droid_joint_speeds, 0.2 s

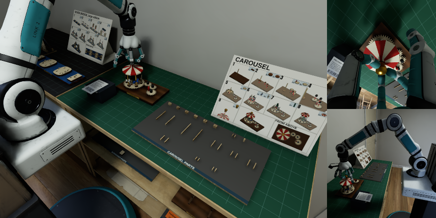R joints -13 34 90 0 57 112, 634 135 161, 0 0 -100, -16 -99 0, 21, tips 0 -18 132, 90 -29 145, 11 15 132, -11 15 132, -88 -29 145. Torso joints 684. Base. Camera -31 -570 644, 61 45 -65, 60 -80 1

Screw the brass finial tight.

[0.00, -0.01, 0.01, 0.01, -0.02, 1.92, 0.96, 0.000, 0.000, 0.000, 0.000, 0.000, 0.000, 0.000, 0.000, 0.000, 0.000, 0.000, 0.000, 0.000, 0.000, 0.000, 0.000, 0.000, 0.000, 0.00]
